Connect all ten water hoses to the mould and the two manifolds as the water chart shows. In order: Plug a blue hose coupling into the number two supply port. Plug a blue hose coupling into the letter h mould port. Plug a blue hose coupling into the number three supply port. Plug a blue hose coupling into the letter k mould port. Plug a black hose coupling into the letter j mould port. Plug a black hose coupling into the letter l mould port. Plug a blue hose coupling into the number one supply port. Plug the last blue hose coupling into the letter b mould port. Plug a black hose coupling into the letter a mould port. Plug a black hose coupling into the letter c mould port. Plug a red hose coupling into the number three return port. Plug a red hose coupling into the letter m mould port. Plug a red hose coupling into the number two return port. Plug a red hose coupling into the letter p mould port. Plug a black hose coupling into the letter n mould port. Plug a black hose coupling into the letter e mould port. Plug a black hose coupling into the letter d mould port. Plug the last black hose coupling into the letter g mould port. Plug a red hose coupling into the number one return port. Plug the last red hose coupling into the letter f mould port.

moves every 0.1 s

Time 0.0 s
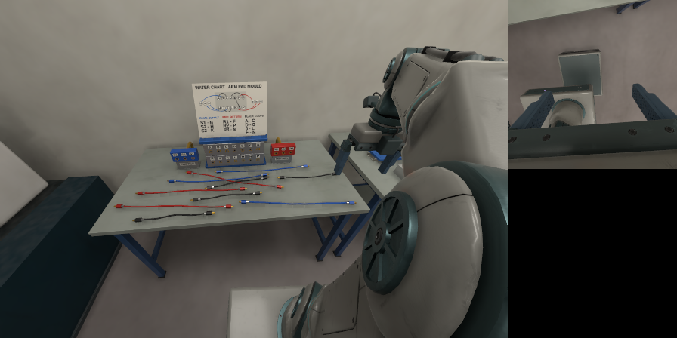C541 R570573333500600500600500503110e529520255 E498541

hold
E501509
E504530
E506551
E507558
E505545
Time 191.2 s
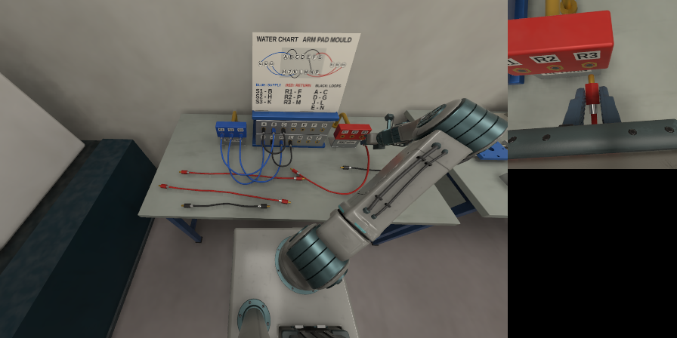C555 R643658403501582557600500498019e600556314 E500555

R499500506
R499500506
R500500505
R501499504
R501499503
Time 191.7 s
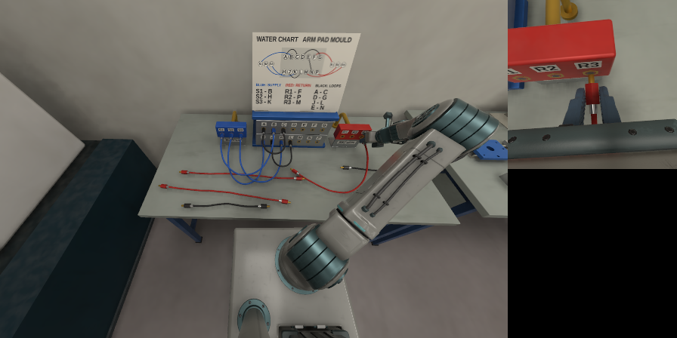C555 R642658406501582557600500498019e599557316 E500555

R500500503
R499500503
R500500504
R500500504
R500500505
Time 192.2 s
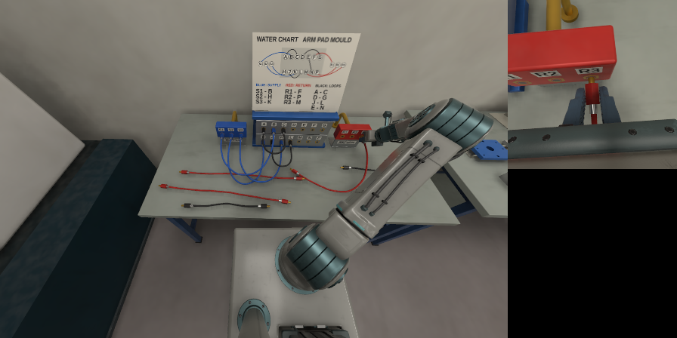C555 R642658408501582557600500498019e599558318 E500555

R501500506
R501500507
R501500506
R501500508
R501500509
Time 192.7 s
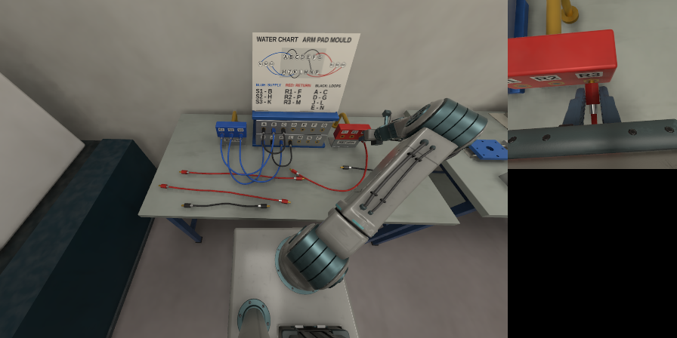C555 R642658409500582557600501498019e598559319 E500555

R501500510
R501500511
R502500511
hold
hold
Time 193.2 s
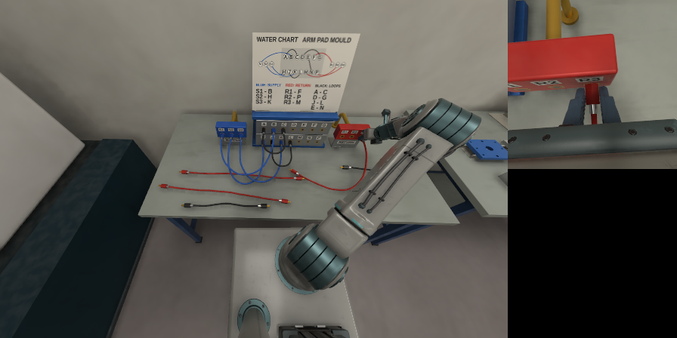C555 R643657411500583556600501498019e598560321 E500555

R502500504
R501500500
R501500497
R501500496
R500500496
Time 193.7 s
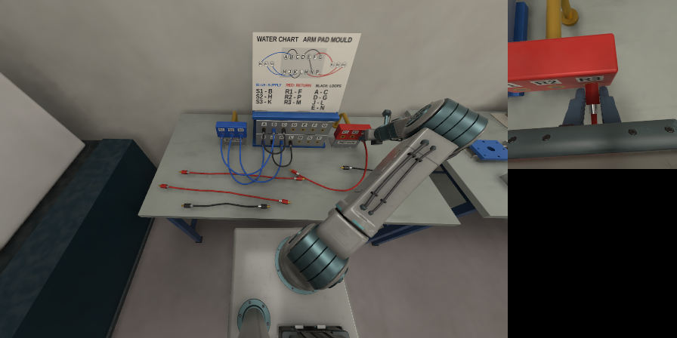C555 R643658409501582558600500498019e598559318 E500555

R500500495
R501500495
hold
hold
R501500497499500500515
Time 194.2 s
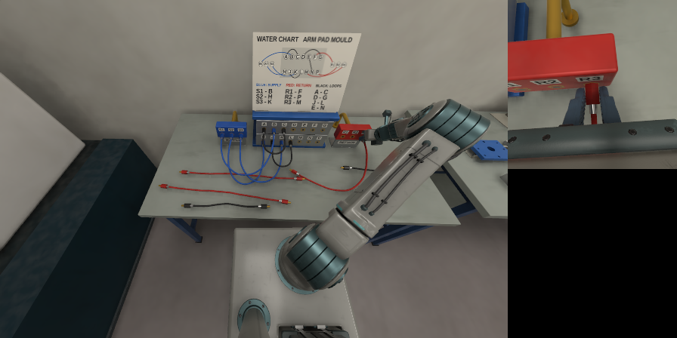C555 R643658409501581558600500498019e599559318 E500555

R501500499499500500511
hold
hold
R498499501
R499499501
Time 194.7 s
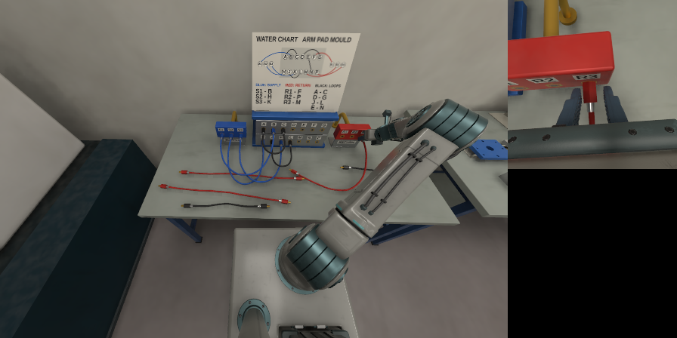C555 R643658409501582558600500498030e598559319 E500555

hold
hold
hold
R500492495500500500503
R500482489
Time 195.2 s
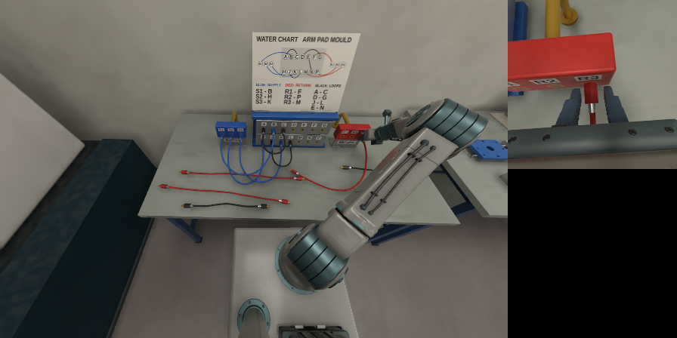C555 R643657409501582557600500498033e598558318 E500555

R498473479500500500496
R493471472500499500500e489470479
R481475472500497500500
R468483476500494501500
R459491481500492501500
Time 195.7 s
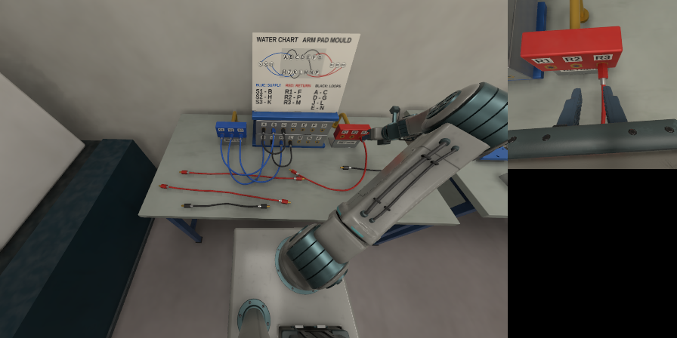C555 R635644397499582558600500502029e593544307 E500555

R456494483500491500500
R453496485499490500500
R453497486499489500500
R453498486500488501500
R454499484500487501500
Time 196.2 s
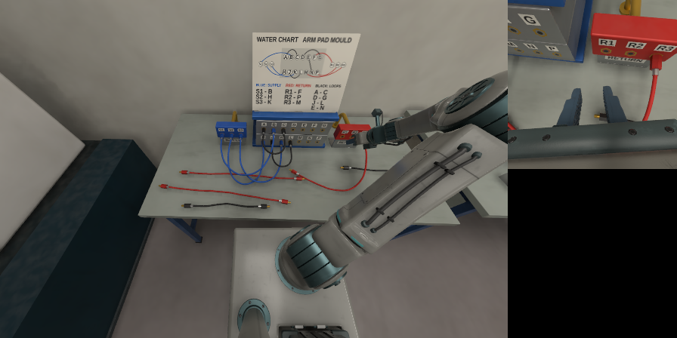C555 R611642389488582556598500520029e587535299 E500555

R454502482500486500500
R455505481500485500500
R457509480500484501500
R458511481500483501500
R458513482500482500500
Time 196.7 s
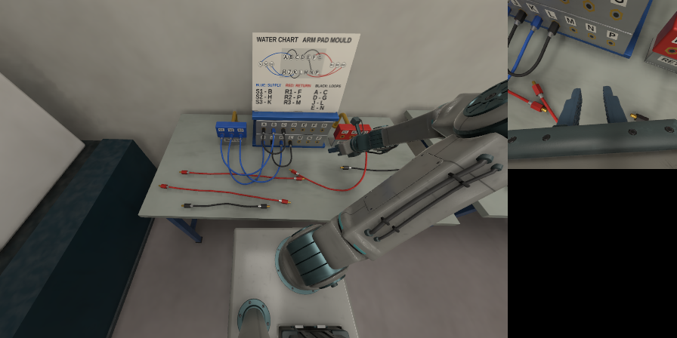C555 R588645379473582551589500546029e586532293 E500555

R458515484500482500500e502503502
R458517485499483500500
R457519488499484501500
R459524492500486501500
R462529494500488500500
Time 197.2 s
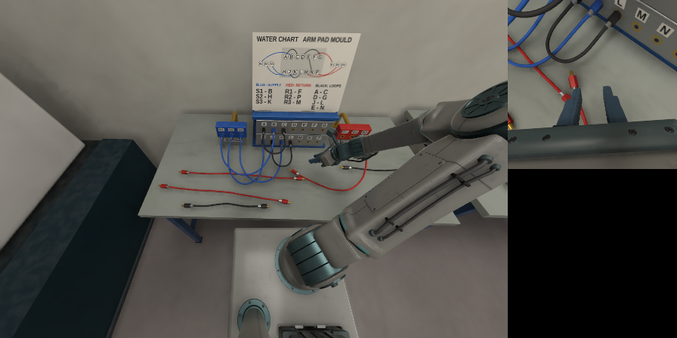C555 R566655372459582541572501570029e590536296 E500555

R468529497500490500500
R474527498500492500500
R483521499500495500500
R489514500500497500500
R494507500
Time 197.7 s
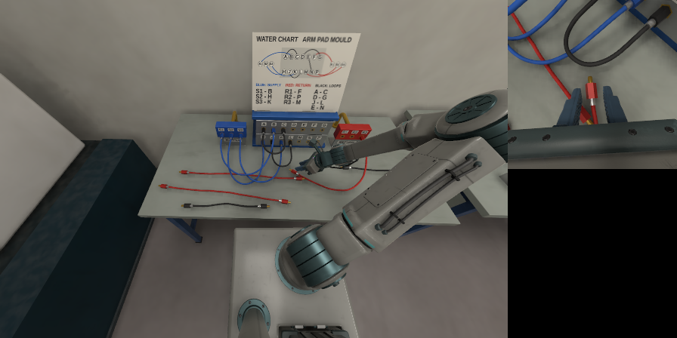C555 R554667371454582535562501578029e597546304 E500555

hold
R501500500500500500500
hold
R500501500500500500503
R499505500500499500500
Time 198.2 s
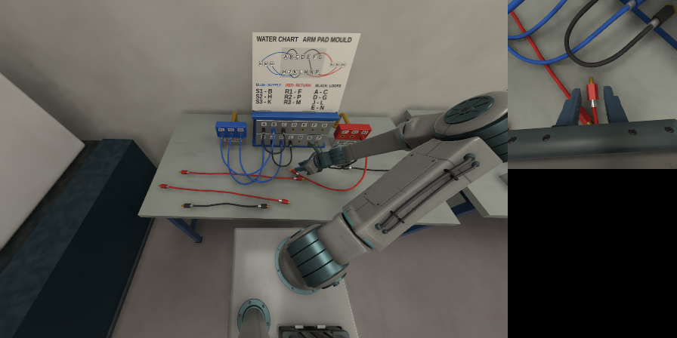C555 R554668371454582535562500579032e597547305 E500555

R498509500500499500495
R497515502500499500500
R496519502
R496520502
R496518502
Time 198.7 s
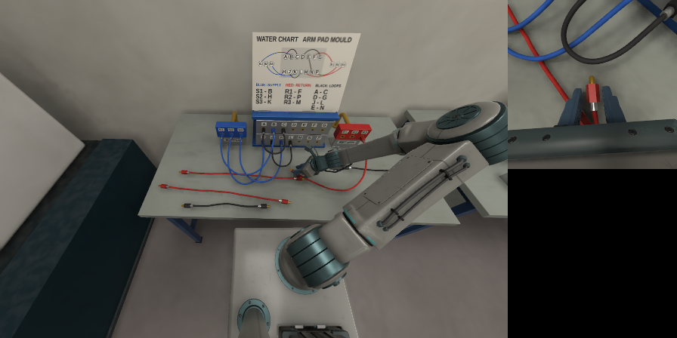C555 R552676372454582535561501580027e602555309 E500555

R497514502
R499509501
R500504500
hold
hold
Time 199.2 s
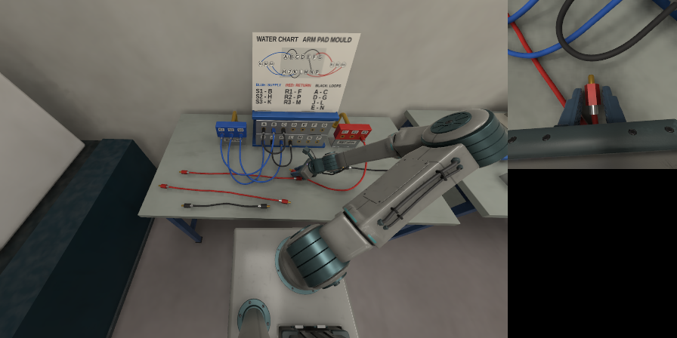C555 R552680372454582535561501579027e605559311 E500555

R500500500500499500473
hold
hold
hold
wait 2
R503492500500502500500
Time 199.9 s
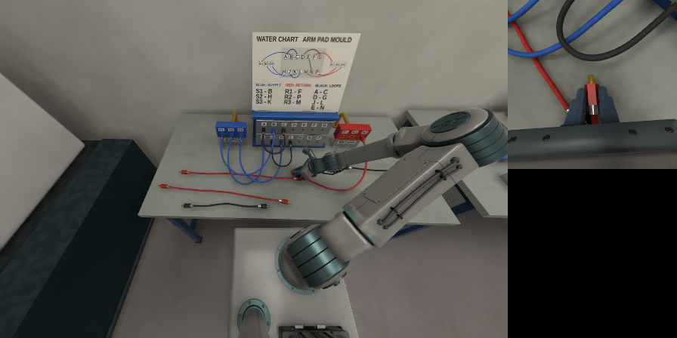C555 R552680372454582534560501580017e605559311 E500555

R506484501500504500500
R510476502500508500500
R512473503500512500500
R513478507500515500500
R511486511500518500500
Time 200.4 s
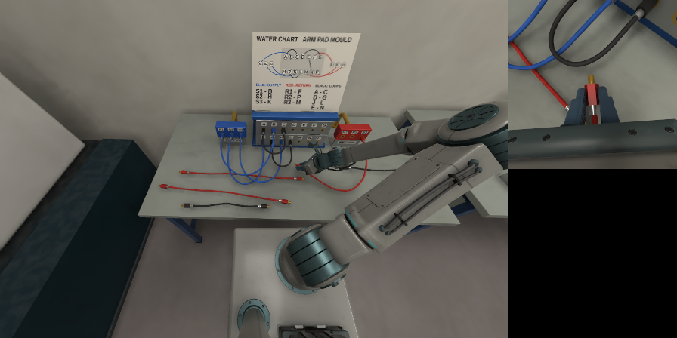C555 R557669374460582542573500569017e601550303 E500555

R510492514500519500500
R509493515500519500500
R508495516500519500500e509509498
R506497518500519500500
R505498520500520500500
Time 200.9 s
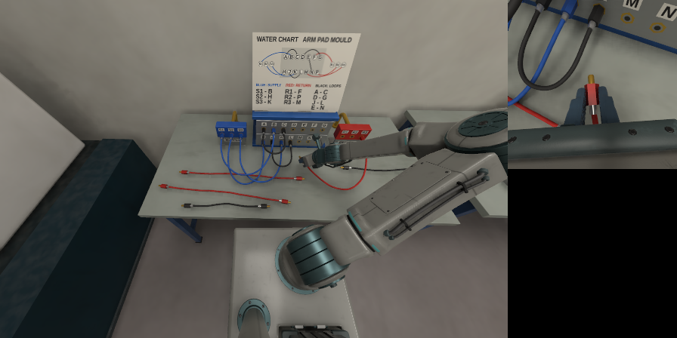C555 R561666382476582552592501540017e605553301 E500555

R503499522500520499500e508517510
R502502524500519499500
R502506527500518500500
R502508528500517500500
R501508527500514500500e498519525
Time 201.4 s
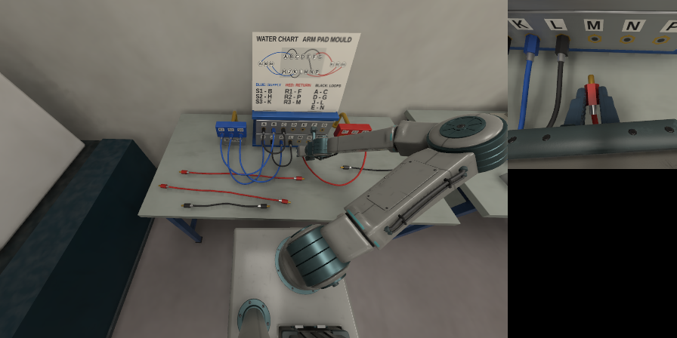C555 R562668395495582557600501507017e606561311 E500555

R500506521500509500500
R500505515500505500500
R500503508
hold
hold
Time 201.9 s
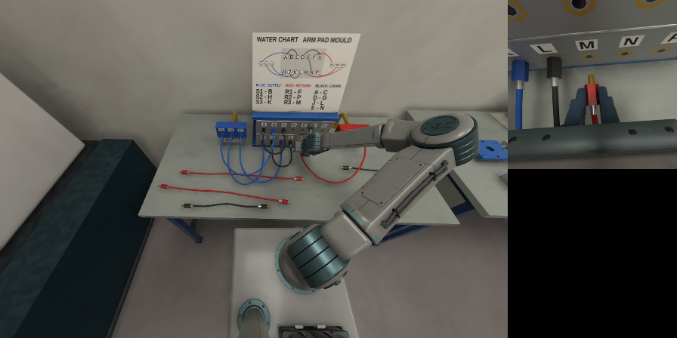C555 R562671402500582557600501498017e605566317 E500555

hold
hold
R500500500500501500500
R500499502
R499497504
R499496505
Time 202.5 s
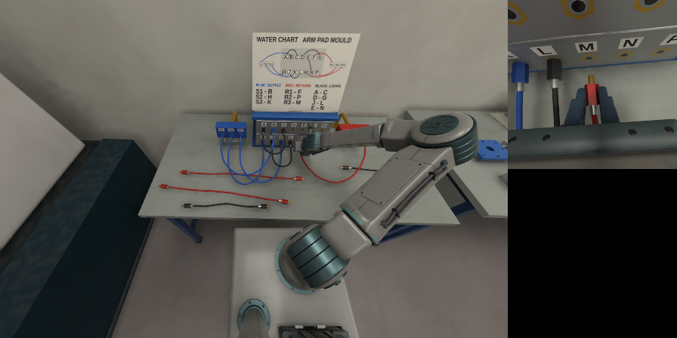C555 R562670403501582557600501497017e605566317 E500555

R499496505
R500497505
R500499506
R500500506
R500500505
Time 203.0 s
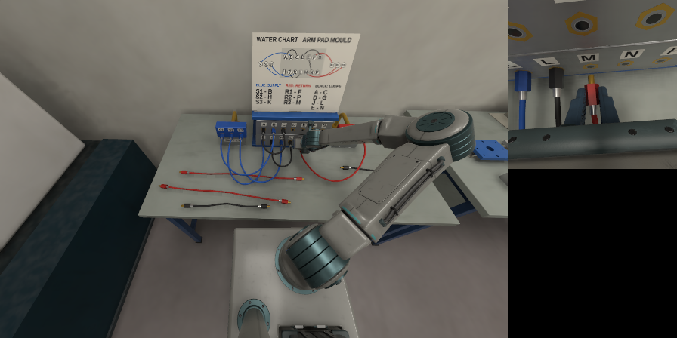C555 R562669406501582557600501497017e603565319 E500555

R500499505
R500499504
R500500504e502504501
R500500504
R501500504501500500500
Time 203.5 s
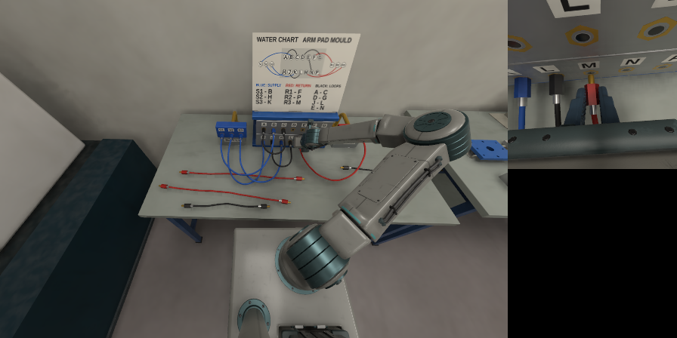C555 R562669408501582557600501497017e603566320 E500555

R500500504
R500500503
R500500504
R500499504
R500499505
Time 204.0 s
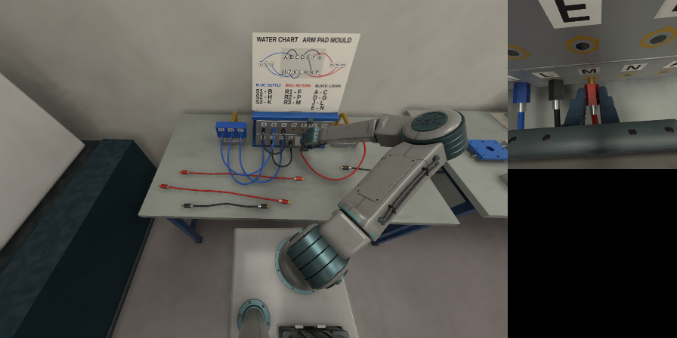C555 R562669410501582557600501498017e602566321 E500555

R500499506
R500499507
R500499506
R500499508
R500499509
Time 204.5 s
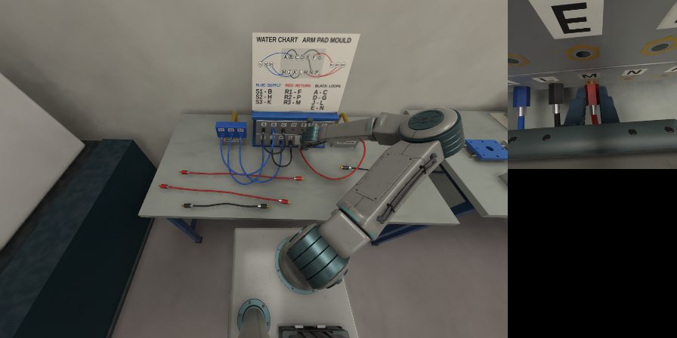C555 R562669412501582557600501497017e601566323 E500555

R500499510
R500499510
hold
hold
R500499503
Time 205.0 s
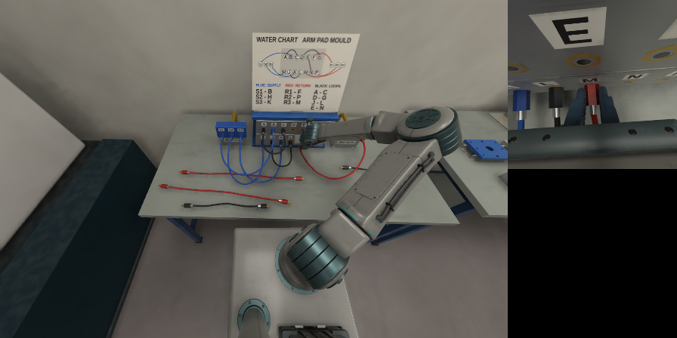C555 R562669413501583556600501497017e600566323 E500555

R500499499
R500499497
R500499495
R499499495
hold
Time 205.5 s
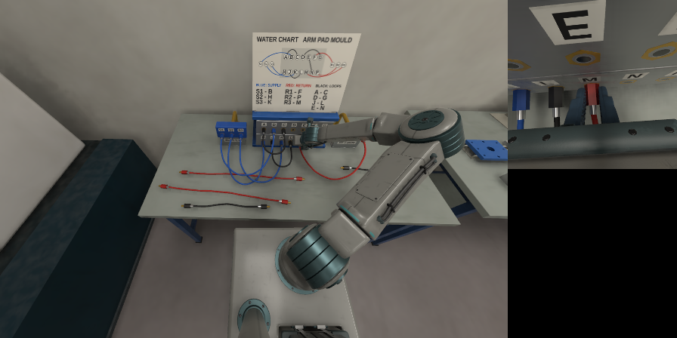C555 R562669412501581558600501497017e601567321 E500555

hold
R500499495499500500500
R499499495
hold
hold
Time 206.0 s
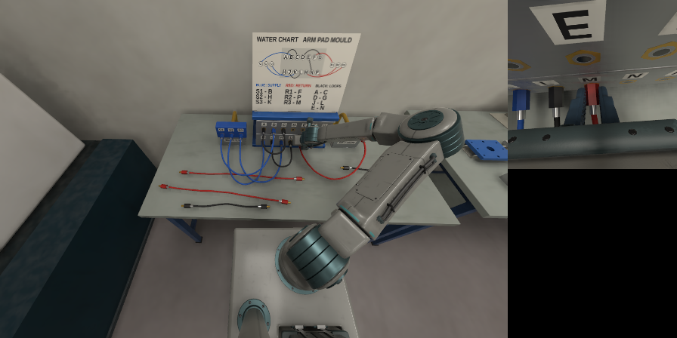C555 R562669412501581558600500497017e601566322 E500555

R500499497499500500514
R500499498499500500513e501501499
hold
hold
hold
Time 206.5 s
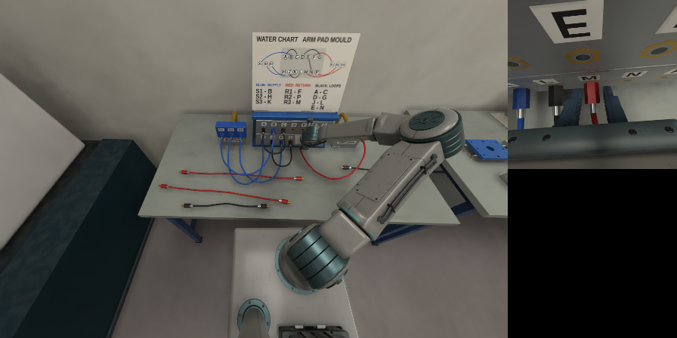C555 R562669412501582557600500497030e602567322 E500555

hold
hold
hold
R499492496500500500503
R499482490
R499472481
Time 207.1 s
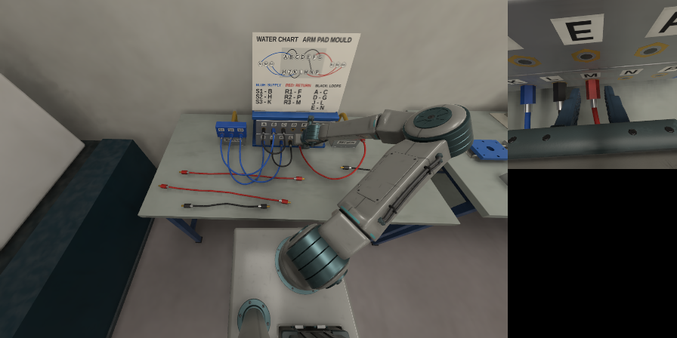C555 R562664409501582557600500497033e601563320 E500555

R498467473500501500500e495467472
R496469467500506500500
R495476464500512500500
R494483467500516500500e490479484
R494488471500518500500
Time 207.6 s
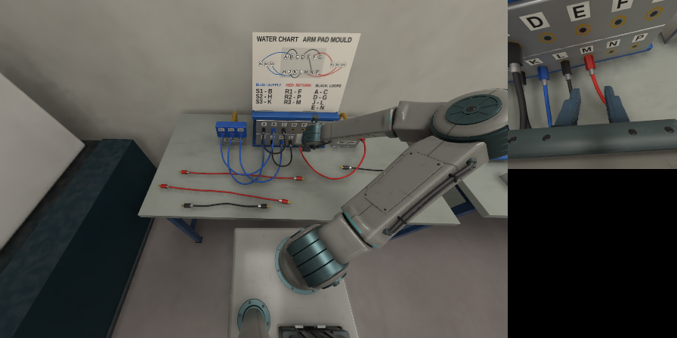C555 R560651393511582557598501480033e597547307 E500555

R494491473500518500500
R494493474500519500500e487488500
R494495475500519500500
R493497475499519500500
R492498473499518500500e485492507
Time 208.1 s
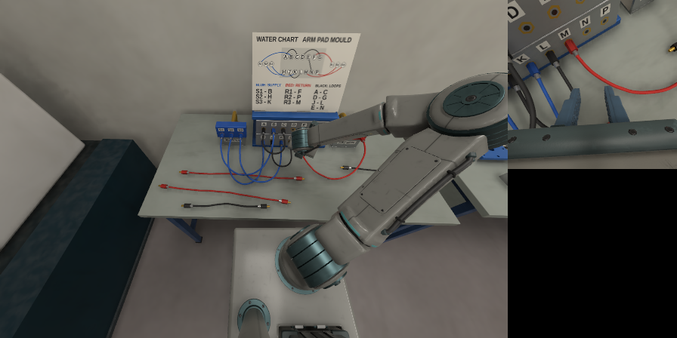C555 R557648379530582549585501448033e589541307 E500555

R491499473500518500500
R491501473500519500500
R490503475500519500500
R488503476499519500500e485501514
R488502475499519500500
